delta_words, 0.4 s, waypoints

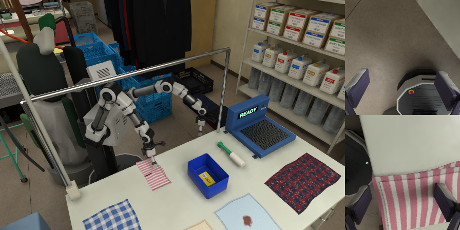R -159 1070 937, 3 100 -6, 46 -6 -89, 93. L 202 1172 1344, 0 100 0, -26 0 -97, 96. Camera 1890, -1 60 80, 100 2 0

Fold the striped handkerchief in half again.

R left 6 down 4 away 10 tipnear 6 tipright 3 close 4 L right 0
